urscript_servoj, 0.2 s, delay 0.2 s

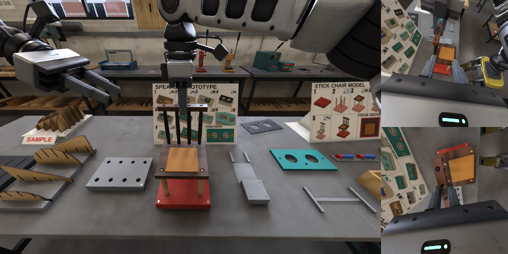R joints 119 6 -95 71 118 -97 -23, 445 19 1130, 1 0 -100, -100 1 -1, 17. L joints 99 67 -73 99 -36 78 -51, 409 186 1185, 0 -85 -53, -100 0 0, 40. Torso joints 396. Base. Head 0 35. Camera 128 0 1287, 82 0 -57, 0 -100 0
servoj([2.0801, 0.1013, -1.6639, 1.2461, 2.0543, -1.6956, -0.4089]) # right
rq_move(215) # right
servoj([1.7198, 1.1778, -1.2695, 1.7221, -0.6304, 1.3604, -0.8907]) # left
rq_move(162) # left
set_torso([0.396])
set_base([0.000, 0.000, 0.0000])
set_head([-0.0004, 0.6101])

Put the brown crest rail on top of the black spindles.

servoj([2.0759, 0.0981, -1.6636, 1.2427, 2.0538, -1.6956, -0.4085]) # right
rq_move(255) # right
servoj([1.7199, 1.1771, -1.2694, 1.7208, -0.6303, 1.3610, -0.8909]) # left
